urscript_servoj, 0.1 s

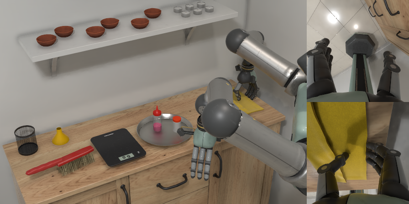R joints 113 16 104 98 67 19 -68, 352 -631 819, 1 0 -100, -73 -68 0, 42, tips 0 -31 144, 23 29 147, 0 28 146, -23 29 147. L joints 131 23 -109 121 -69 31 -83, 415 70 939, 0 0 -100, 0 -100 0, 126, tips 0 76 145, 23 -74 147, 0 -74 147, -23 -74 147. Torso joints 585. Camera 207 1291 1929, 26 -82 -52, -96 -29 -2
servoj([1.9730, 0.2727, 1.8121, 1.7121, 1.1702, 0.3266, -1.1813]) # right
rq_move(170) # right
set_thumb([0.000, -0.031, 0.144]) # right
set_index([0.023, 0.029, 0.147]) # right
set_middle([0.000, 0.028, 0.146]) # right
set_ring([-0.023, 0.029, 0.147]) # right
servoj([2.2830, 0.4039, -1.8942, 2.1075, -1.2082, 0.5437, -1.4447]) # left
rq_move(0) # left
set_thumb([0.000, 0.076, 0.145]) # left
set_index([0.023, -0.074, 0.147]) # left
set_middle([0.000, -0.074, 0.147]) # left
set_ring([-0.023, -0.074, 0.147]) # left
set_torso([0.585])

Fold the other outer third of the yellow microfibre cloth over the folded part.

servoj([1.9694, 0.2608, 1.8200, 1.7095, 1.1676, 0.3312, -1.1656]) # right
rq_move(211) # right
set_thumb([0.000, -0.020, 0.144]) # right
set_index([0.023, 0.017, 0.147]) # right
set_middle([0.000, 0.016, 0.146]) # right
set_ring([-0.023, 0.017, 0.147]) # right
servoj([2.2833, 0.4033, -1.8940, 2.1066, -1.2085, 0.5444, -1.4450]) # left
